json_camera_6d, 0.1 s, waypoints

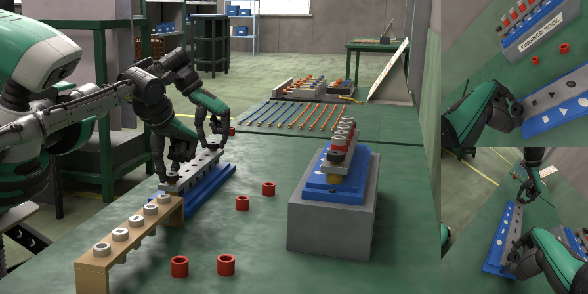R -104 55 1079, -3 96 26, 49 -22 85, 12, tips 16 28 124, 17 64 125, 6 45 63, -10 43 56, -22 42 51. L -18 -11 1317, -1 97 26, -97 -7 22, 15, tips 16 -26 125, 15 -68 126, 7 -43 74, -10 -40 66, -22 -39 60. Base. Camera 410, 0 -97 -26
{"right": {"position": [-0.104, 0.055, 1.079], "rotation": [-0.873, -0.150, 0.463, 0.486, -0.218, 0.846], "gripper": 0.012, "thumb": [0.016, 0.028, 0.124], "index": [0.017, 0.064, 0.125], "middle": [0.006, 0.045, 0.063], "ring": [-0.010, 0.043, 0.056], "little": [-0.022, 0.042, 0.051]}, "left": {"position": [-0.018, -0.011, 1.317], "rotation": [-0.227, 0.253, -0.941, -0.974, -0.066, 0.217], "gripper": 0.015, "thumb": [0.016, -0.026, 0.125], "index": [0.015, -0.068, 0.126], "middle": [0.007, -0.043, 0.074], "ring": [-0.010, -0.040, 0.066], "little": [-0.022, -0.039, 0.060]}, "base": [0.000, 0.000, 0.000]}

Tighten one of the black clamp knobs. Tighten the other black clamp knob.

{"right": {"position": [-0.101, 0.056, 1.077], "rotation": [-0.874, -0.145, 0.463, 0.485, -0.218, 0.847], "gripper": 0.000, "thumb": [0.010, 0.039, 0.121], "index": [0.018, 0.052, 0.121], "middle": [0.006, 0.045, 0.063], "ring": [-0.010, 0.043, 0.056], "little": [-0.021, 0.041, 0.051]}, "left": {"position": [-0.017, -0.010, 1.317], "rotation": [-0.546, 0.208, -0.811, -0.837, -0.150, 0.525], "gripper": 0.000, "thumb": [0.017, -0.049, 0.116], "index": [0.018, -0.044, 0.118], "middle": [0.007, -0.043, 0.071], "ring": [-0.010, -0.040, 0.063], "little": [-0.021, -0.039, 0.057]}, "base": [0.000, 0.000, 0.000]}
